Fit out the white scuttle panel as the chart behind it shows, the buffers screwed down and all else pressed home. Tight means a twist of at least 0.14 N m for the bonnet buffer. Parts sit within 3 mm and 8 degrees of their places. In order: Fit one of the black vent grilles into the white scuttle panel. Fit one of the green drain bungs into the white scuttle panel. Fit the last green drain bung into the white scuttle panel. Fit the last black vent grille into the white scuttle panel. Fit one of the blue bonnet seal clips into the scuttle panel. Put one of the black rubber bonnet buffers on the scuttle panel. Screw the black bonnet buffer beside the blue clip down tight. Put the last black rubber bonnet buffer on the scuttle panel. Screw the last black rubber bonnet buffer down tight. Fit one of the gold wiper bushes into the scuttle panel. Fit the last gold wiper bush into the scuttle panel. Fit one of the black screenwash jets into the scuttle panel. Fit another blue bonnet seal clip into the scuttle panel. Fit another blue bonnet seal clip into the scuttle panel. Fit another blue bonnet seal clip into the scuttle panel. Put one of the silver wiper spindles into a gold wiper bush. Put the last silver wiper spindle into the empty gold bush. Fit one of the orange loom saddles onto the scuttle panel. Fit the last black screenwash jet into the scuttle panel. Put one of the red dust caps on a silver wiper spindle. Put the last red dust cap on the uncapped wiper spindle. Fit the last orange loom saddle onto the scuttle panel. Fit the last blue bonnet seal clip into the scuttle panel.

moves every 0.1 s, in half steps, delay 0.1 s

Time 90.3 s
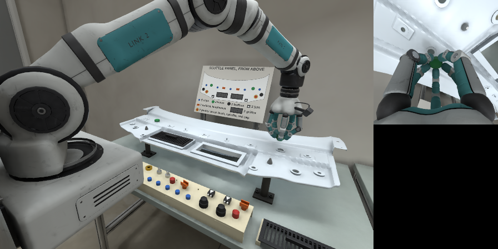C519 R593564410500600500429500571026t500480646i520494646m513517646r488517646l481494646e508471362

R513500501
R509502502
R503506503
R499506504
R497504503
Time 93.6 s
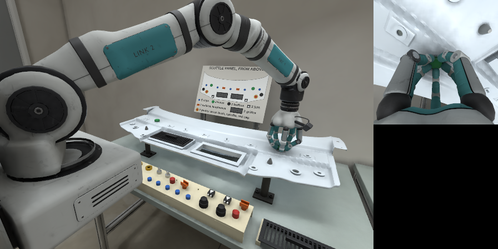C519 R595576411501600501429500571017t500486642i517494645m512514644r490514644l484495644e511478364

Rt500517489i470510478m481475478r518475478l529509478
R496532499
R496524499t500515490i472509480m482477480r517477480l527509480
R496514499t500511493i477508485m485481485r514481485l522507485
R498506499t500508496i482506489m488486489r511485489l517506489
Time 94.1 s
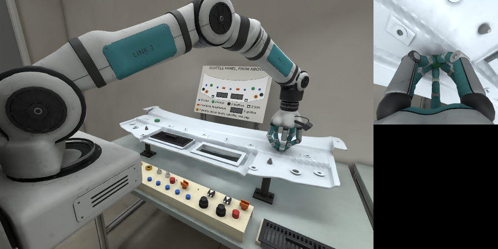C519 R595576411501600500429501571017t500486643i517494645m512514644r490514644l484494644e511478364

R498500499t500504498i487505493m491490493r508490493l512504493
R498498499t500500501i493503496m495496497r504495497l506503497
Rt500498501i496502498m497498499r502497499l503502499
hold
hold
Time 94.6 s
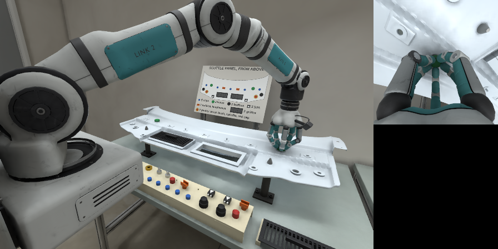C519 R595576412501600500429500571017t500484644i517494645m511514645r490513645l484494645e511478364

R498498499
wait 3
Rr502498498
Rt500496501i501501500m500502500r499502500l499500500
Rt500491502i506499501m503506501r496507501l493498501
Rt500489503i509498502m505508502r494509502l490498502
Rt500492502l491498502
Rm503504501
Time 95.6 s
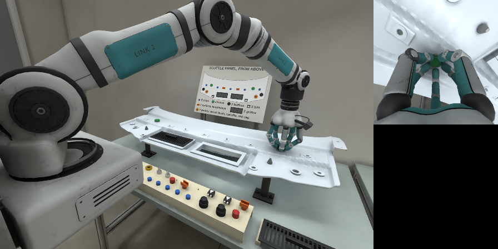C519 R595576412500600500429500571033t500475646i523492646m514519646r486520646l477493646e511478364

Rl498499500
hold
R498494499
R498484499
R496474493t500499500i502499500m501502500r499501500l498500500
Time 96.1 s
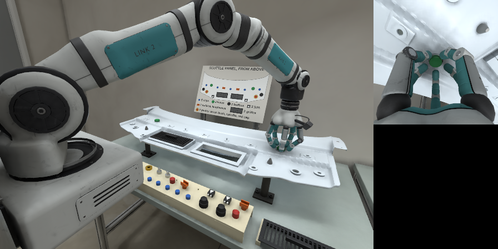C519 R595575412500600501429500571039t500472647i526492647m516522646r484522647l474492647e511477364

R493464481500498500500
R489464464500496500500t500499500
R483476440500496500500
R476492419498496500500
R472500406498494500500
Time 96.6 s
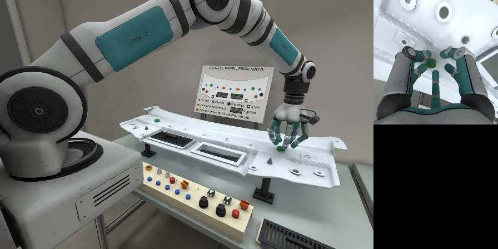C519 R591568399501600500427500569042t500471647i528491647m517524646r483523647l472491647e507465357

R471502398500492500500
R470502396500492500500
R470502396500494500500
R472504396498494500500
R472510396499492502500
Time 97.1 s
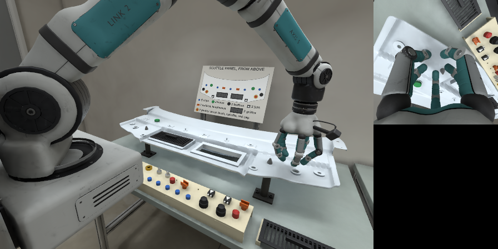C519 R584570371501600500423500563042t500471647i528491647m517524646r483523647l472491647e501453344

R477522399499492502500
R482536403500492500500
R490554412500492500500
R497564422498494500500
R503570437498494499500
